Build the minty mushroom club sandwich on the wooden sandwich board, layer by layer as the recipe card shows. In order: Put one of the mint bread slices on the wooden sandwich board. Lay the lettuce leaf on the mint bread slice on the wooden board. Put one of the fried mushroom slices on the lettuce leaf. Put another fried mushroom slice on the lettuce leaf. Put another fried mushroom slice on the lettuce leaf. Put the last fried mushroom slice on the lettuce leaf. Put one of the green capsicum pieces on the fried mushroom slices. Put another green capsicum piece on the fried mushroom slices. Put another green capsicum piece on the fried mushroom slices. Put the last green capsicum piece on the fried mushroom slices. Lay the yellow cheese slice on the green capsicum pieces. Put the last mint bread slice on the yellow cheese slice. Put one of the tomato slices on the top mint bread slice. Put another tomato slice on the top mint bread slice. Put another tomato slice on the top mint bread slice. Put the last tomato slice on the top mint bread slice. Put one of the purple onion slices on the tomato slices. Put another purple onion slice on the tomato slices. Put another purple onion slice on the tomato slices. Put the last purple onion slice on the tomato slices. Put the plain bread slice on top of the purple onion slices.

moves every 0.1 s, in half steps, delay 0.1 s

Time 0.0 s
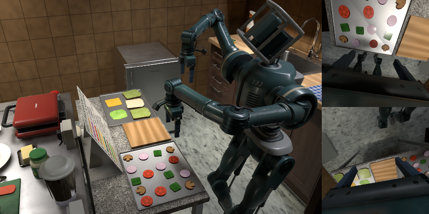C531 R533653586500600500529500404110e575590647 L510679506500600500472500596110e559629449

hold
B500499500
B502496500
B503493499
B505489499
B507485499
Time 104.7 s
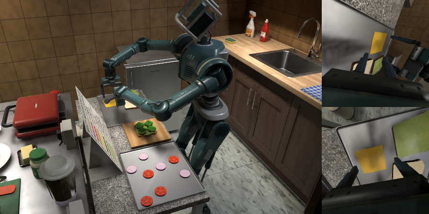C531 R420714647500600500593500538104e469646702 L430709625472565571476424560040e499671533

R498502500500500500497
R492518499500498500500
R485534496
R483542496
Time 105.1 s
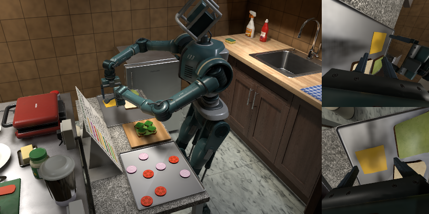C531 R419716647500600500592500539101e469647702 L430709625472564571476423560040e499671533

R488540498
R494534501
R498524498
R500516498
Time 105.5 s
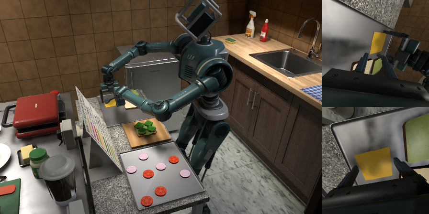C531 R417724647500600500592500539101e468651699 L430709625472564571476423560040e499671533

R502510498500498500460 L500502500
R502506500498498500460 L495510505
R502502500498500500460 L489518510
R500502500500500500490 L484520514500498500500
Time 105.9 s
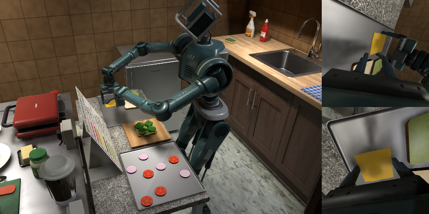C531 R417726646500600499592500539089e468652698 L429710625472564571476423560040e499671533

R498502500500500500490 L484520516
R500502500500500500490 L486522514
R500502502500500500490 L486520516
R500502500500500500490 L486516518
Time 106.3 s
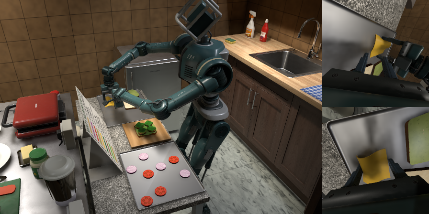C531 R417726646500600500592500539070e468652698 L426715628471564571476423560040e498673539

R500502500500500500490 L488516520
R500502500500500500490 L490516519
R500502500500500500493 L490514517
L490508519
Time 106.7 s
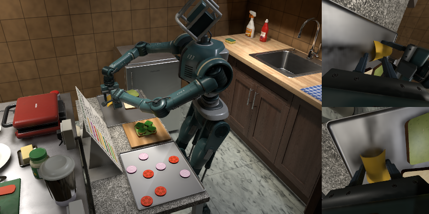C531 R417726646500600500592500539055e468652698 L424718632471564571476423560040e497674545

L491504523
L489500524
L489498524
L489500522
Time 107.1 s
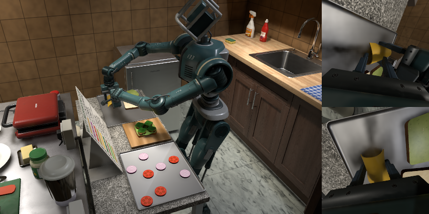C531 R417726646500600500592500539054e468652698 L421719637471564571476423560040e496674551

L490502519500498500486
L495502509
R500502500500500500521 L501504496500500500475
R500500500 L503504490
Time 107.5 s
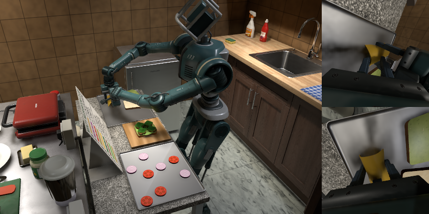C531 R417726646500600500592500539054e468652698 L420719640471564571475423559024e495673556

R500498500500500500540 L505506489500500500491
R500492500500500500536 L503506492500500500494
R500488500 L503508492500500500495
R500490500
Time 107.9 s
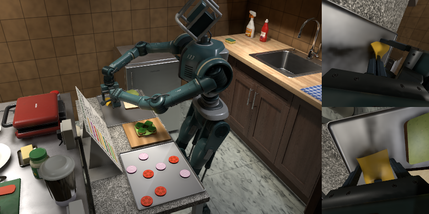C531 R417725646500600500592500539087e468651698 L421720638471564571476423559002e495674553

hold
hold
hold
R497474506 L501482496500500500497
R494446517 L503462492
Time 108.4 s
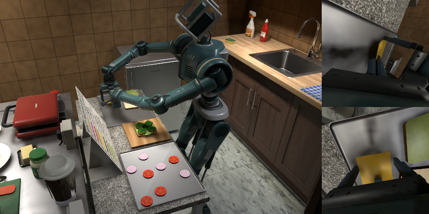C531 R417724646500600500592500539100e468651699 L421721637471564571475423559002e496674553

R488430534 L504442487
R484432547 L506434485500500500506
R480446547 L513428476
R483464539 L526428464
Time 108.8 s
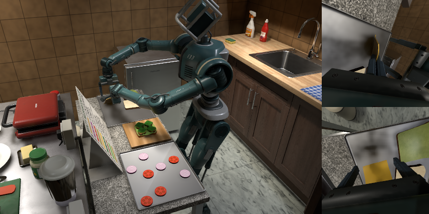C531 R415711653500600500592500539100e469645703 L422710635470564571476423559002e494670547

R491482521 L543442446500502500500
L560462434500504500500
L567478427
L567486425502504500500
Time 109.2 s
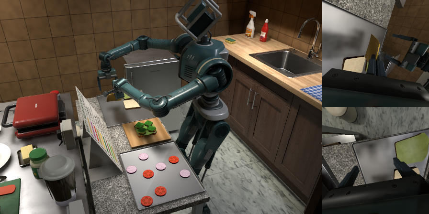C531 R412706658500600500592500539100e470643705 L430698625471564571476423560002e497665530

L569490424
L569488424500504498500
L569486426500504498500
L569488426500504500500
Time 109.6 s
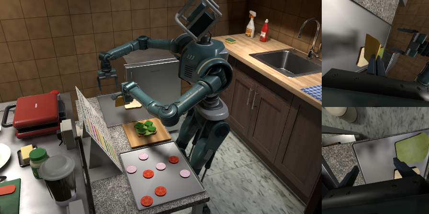C531 R412706658500600500592500539100e470643705 L445695609472564571477423560002e508665512

L569490424500504500500
L566488423
L564488421500504498500
L564492421
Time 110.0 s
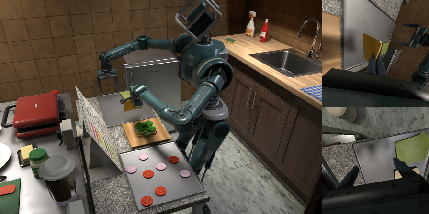C531 R412706658500600500592500539100e470643705 L459692593473564572479423560002e523663497

L558496422500504500500
L549502425
L532504437
L518506455
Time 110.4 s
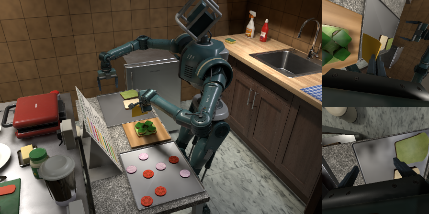C531 R413706658500600500592500539100e470643705 L472691577475564572480424561002e541659486

L510506472
L504504483
L501502490
L501502494
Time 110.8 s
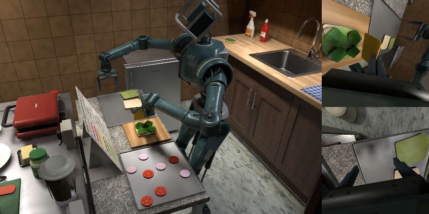C531 R412706658500600500592500539100e470643705 L475692570475564572480423561002e547657484

hold
L500500498
hold
hold
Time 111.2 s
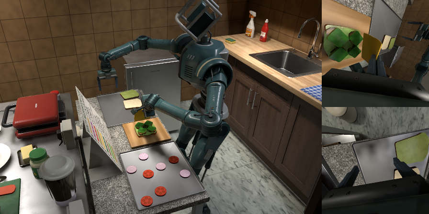C531 R412706658500600500592500539100e470643705 L475692569475564572480423561002e548657484

hold
hold
R513502504500484500500 L501516496500500500490
R527504508500464500500 L503532492
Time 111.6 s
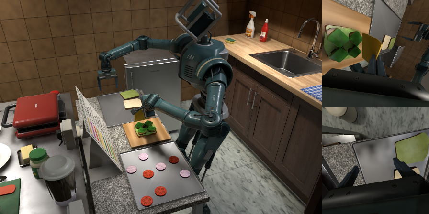C531 R412706658500600500592500539100e470643705 L475692569475564572480423561002e548657484

R540504513500448500500 L506538485
R548502516500440500510 L508536483
R553502517500436500500 L507534477
R552504515500436500500 L509530475
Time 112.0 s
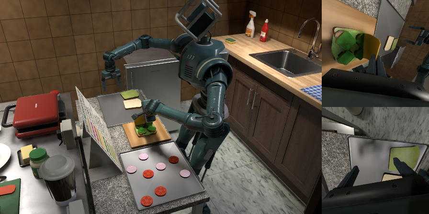C531 R420707660500600500574500568104e474643712 L476699566475564572480423561002e551658484

R552504513500436498500 L509530475
R554502513500436498500e529492535 L507530475
R552502513500436500500e529490533 L507530475
R552500513500436500500 L507530477
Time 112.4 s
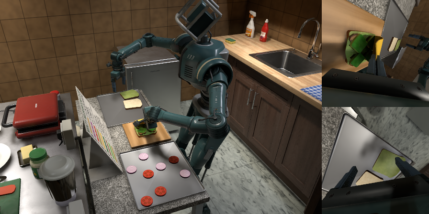C531 R431708663500600500535500594110e480643720 L477705561475564572480423561002e555659483

R552500513500438500500 L507528479
R550500514500436500500 L506524483
R550504514500436498500 L502516488
R548508512500442498500 L499506494500500500515
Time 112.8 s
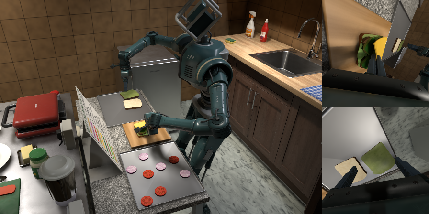C531 R442708666499600500489500599110e486642726 L479711557475564572480423561002e557659483

R538518511500456500500 L498498502500500500512
R523526509500472500500 L499494508
R509524505500486500500 L499494506
R502516502
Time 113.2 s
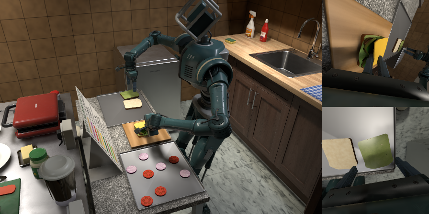C531 R450711668500600499457500590110e491643730 L479711557475564572480423561014e557659483

R498510500
R498506500
R500504500
R500502500
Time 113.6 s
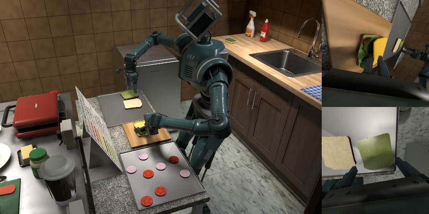C531 R450714669500600499455500589110e491644730 L479711557475564572480423561014e557659483

hold
hold
R488516498 L506498483
R477532497 L512494466
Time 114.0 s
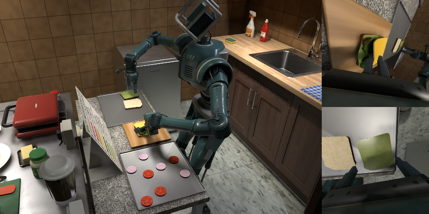C531 R450714669500600499455500589110e491644730 L479711557475564573480423561014e557659483

R477542497502498500500 L514482456
R486542498 L516468452498500498500
R494536499 L515468427487496496500
R498528500 L513478403477490491540
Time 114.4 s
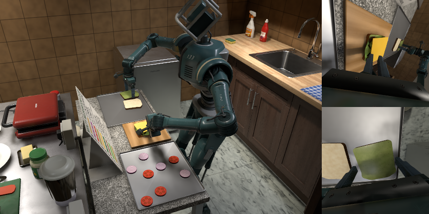C531 R446723668500600500454500589110e488646727 L482706547475566571479424562014e563655481

R498516500e496498497 L513496387472488490540
R500510500 L515510383470488488540
L516516379470486486538
L516512379470486486500
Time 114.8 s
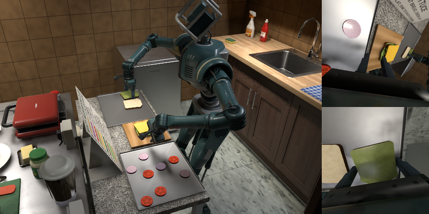C531 R445726668500600500454500589110e487647726 L485706523476580554467441573038e570647480

L517510381470488486500
R500502500500500500500 L517510383470488484500
L517510381472486484500
L516510377472486484500
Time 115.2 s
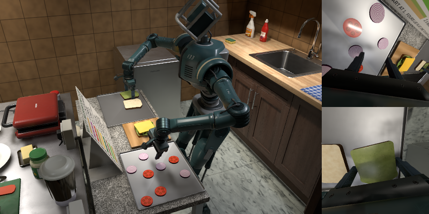C531 R445726668500600500454500589110e487647726 L489708498481592534454461580062e573643480

L516510377472488484500
L517510381471488482500
L521514382471486482500
L522518388473488481500
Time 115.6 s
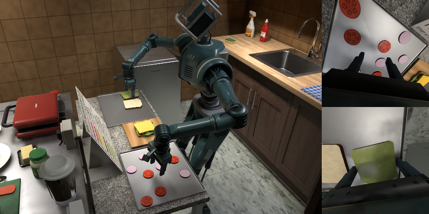C531 R445726668500600500454500589110e487647726 L493710472491599513443484581062e571645480

L515526417480492486500e476508499
L507530449487494492500
L501524476
L499516492
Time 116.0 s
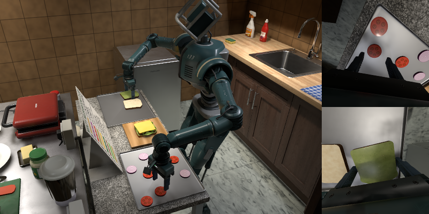C531 R445726668500600500454500589110e487647726 L496715457499600501437499578062e567646480

hold
hold
hold
R500502500500500500474
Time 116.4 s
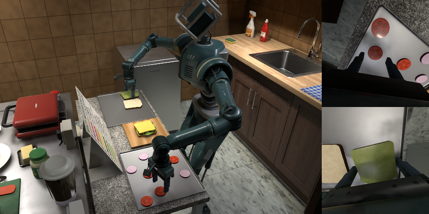C531 R445726668500600500454500589110e487647726 L496717456499600501437499578062e566647480

L500500502500500498500
hold
hold
hold
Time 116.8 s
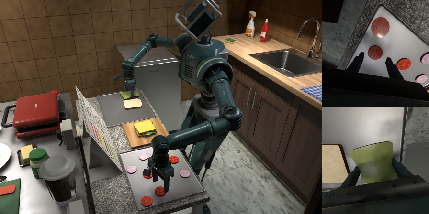C531 R445726668500600500454500589084e487647726 L496717457500600500437500578062e566647480

hold
R500498500500500500490
R500492500500500500490
R500486500500500500490
R500484500500500500490
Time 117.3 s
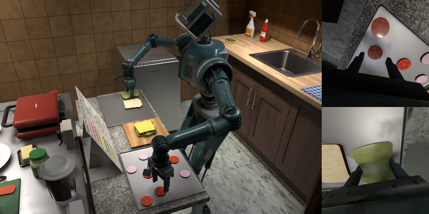C531 R445725668500600500454500589075e487647727 L496717457500600500437500578062e566647480

R500486500500500500490
R500488500500500500490
R500490500500500500490
R500494500500500500490
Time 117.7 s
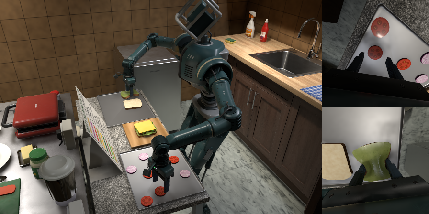C531 R445722668500600500454500589056e488646727 L496717457500600500437500578062e566647480

R500496500500500500490
R498498500500500500490
R498498500500500500490
R500500500500500500490
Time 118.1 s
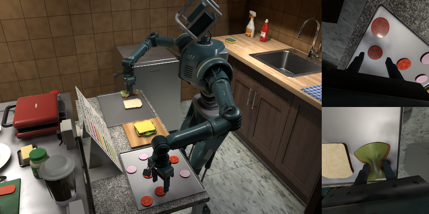C531 R445721668500600500454500589036e488645727 L496717457500600500437500578062e566647480

R500496500500500500490
R500488500500500500490
R498478500500500500490
R500472500500500500493
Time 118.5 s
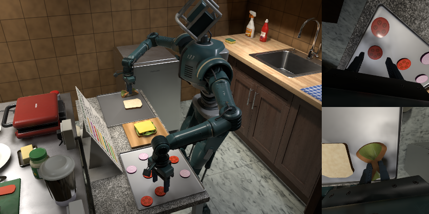C531 R445719668500600500454500589017e488645727 L496717457500600500437500578062e566647480

R502472500
R502472500
R500478500
R500488502
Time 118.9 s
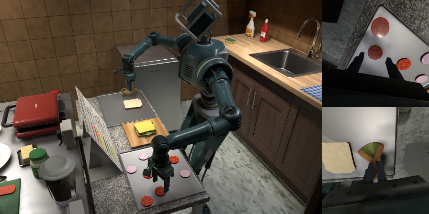C531 R445713668500600500454500589011e489643728 L496717457500600500437500578062e566647480

hold
hold
hold
R505496475500502500500
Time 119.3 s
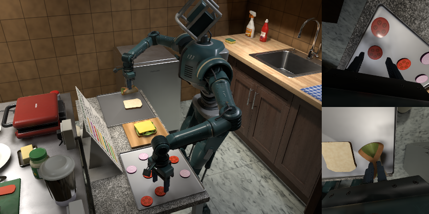C531 R445712668500600500454500589011e489643728 L496717457500600500437500578062e566647480

R513490446
R522486420500502500500
R526484410500504500500
R529484401500504500500e446498441
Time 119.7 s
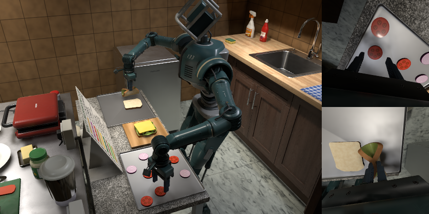C531 R448710659500600500455500589011e484643724 L496717457500600500437500578062e566647480

R529484399500504500500e445496433
R529482395500504498500e446498426
R529482395e449498420
R529482397500504500500e452494412
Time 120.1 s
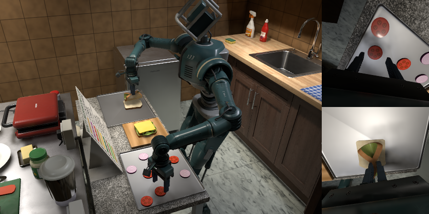C531 R454707638500600500458500591011e473643710 L496717457500600500437500578062e566647480

R529484397 Le500500500
R529484397500504500500
R531484395498504500500
R531488397498504500500
